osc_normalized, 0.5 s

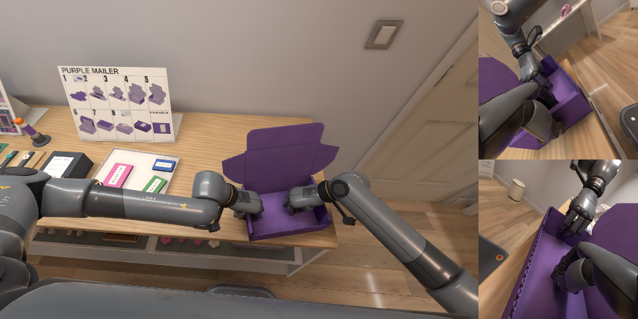R 405 -159 838, 1 6 -100, 7 100 6, 0, tips 15 46 122, 24 52 125, 6 51 124, -13 52 121. L 364 -5 865, 0 0 -100, -22 98 0, 12, tips 17 -34 122, 25 -62 125, 6 -63 125, -14 -62 121. Base. Camera 122 5 1504, 59 5 -81, 8 -100 0

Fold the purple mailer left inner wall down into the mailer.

[0.000, 0.000, 0.000, 0.000, 0.000, 0.000, 1.00, 0.000, -0.012, 0.006, 0.000, 0.007, 0.006, 0.000, 0.006, 0.006, 0.000, 0.000, 0.000, 0.000, 0.000, 0.000, 0.000, 0.000, 0.000, 1.00, 0.004, -0.026, -0.010, -0.003, 0.018, -0.006, 0.000, 0.015, 0.000, -0.004, 0.013, -0.004, 0.000, 0.000, 0.000]
